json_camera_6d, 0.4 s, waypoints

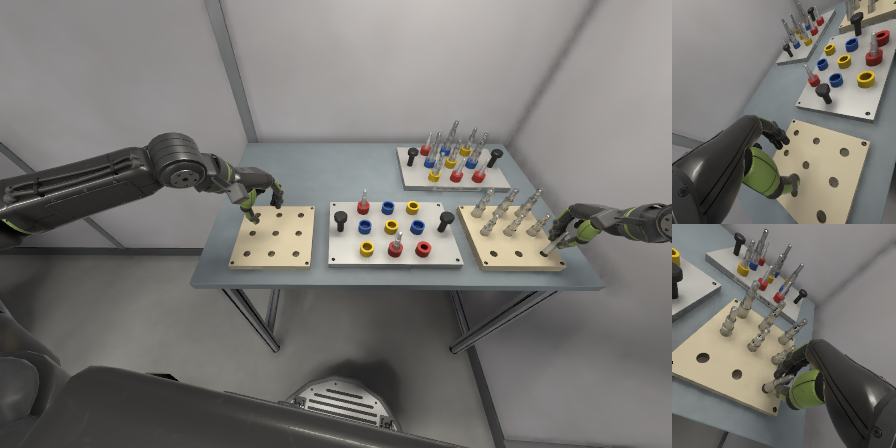R 518 38 571, 0 63 78, 9 -77 63, 5, tips 15 37 124, 24 57 126, 6 57 125, -10 41 59, -21 41 53. L -163 -31 572, 1 63 78, -59 63 -51, 46, tips 15 -16 124, 23 -78 126, 7 -77 125, -10 -41 66, -21 -39 59. Base. Camera 550, 0 -63 -77
{"right": {"position": [0.518, 0.038, 0.571], "rotation": [-0.996, -0.070, 0.054, 0.088, -0.772, 0.629], "gripper": 0.005, "thumb": [0.015, 0.037, 0.124], "index": [0.024, 0.057, 0.126], "middle": [0.006, 0.057, 0.125], "ring": [-0.010, 0.041, 0.059], "little": [-0.021, 0.041, 0.053]}, "left": {"position": [-0.163, -0.031, 0.572], "rotation": [0.811, 0.450, -0.375, -0.586, 0.632, -0.507], "gripper": 0.046, "thumb": [0.015, -0.016, 0.124], "index": [0.023, -0.078, 0.126], "middle": [0.007, -0.077, 0.125], "ring": [-0.010, -0.041, 0.066], "little": [-0.021, -0.039, 0.059]}, "base": [0.000, 0.000, 0.000]}

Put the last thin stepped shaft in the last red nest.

{"right": {"position": [0.455, 0.017, 0.547], "rotation": [-0.999, -0.038, 0.026, 0.046, -0.773, 0.633], "gripper": 0.000, "thumb": [0.016, 0.045, 0.122], "index": [0.023, 0.052, 0.124], "middle": [0.006, 0.054, 0.124], "ring": [-0.010, 0.042, 0.057], "little": [-0.021, 0.042, 0.051]}, "left": {"position": [-0.163, -0.031, 0.572], "rotation": [0.811, 0.450, -0.375, -0.586, 0.633, -0.507], "gripper": 0.046, "thumb": [0.015, -0.016, 0.125], "index": [0.023, -0.078, 0.125], "middle": [0.007, -0.078, 0.125], "ring": [-0.010, -0.041, 0.066], "little": [-0.021, -0.039, 0.059]}, "base": [0.000, 0.000, 0.000]}
